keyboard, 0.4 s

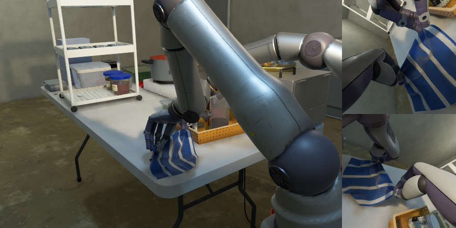R 35 381 992, -15 98 10, -99 -16 6, 0, tips 17 42 138, 23 55 138, 5 53 139, -12 53 134. L -61 412 885, -35 93 -11, 54 10 -83, 0, tips 17 -43 138, 23 -58 139, 5 -55 139, -12 -53 134. Camera 481, -1 32 95, 100 3 0

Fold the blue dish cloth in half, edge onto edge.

R> d18 r34 s30 k2 q2 l2 L> d10 r14 s13 k3 e1 l1
